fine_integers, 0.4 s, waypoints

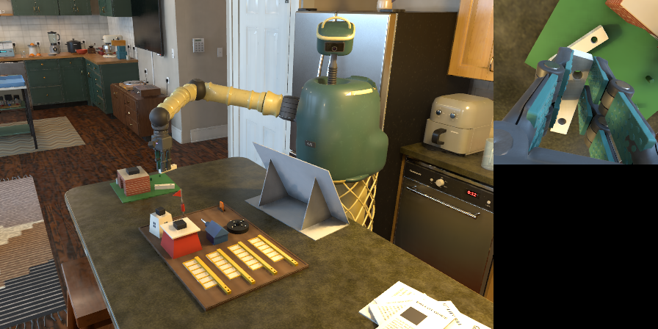R 780 -394 114, -1 1 -100, 4 -100 -1, 18. Base. Camera 1781 1099 797, -67 -65 -36, -70 72 0
77979,-39406,11427,-31351,-623,114,1752,0,0,0

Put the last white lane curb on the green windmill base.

76882,-50385,9633,-31352,-1622,208,0,13,0,-3
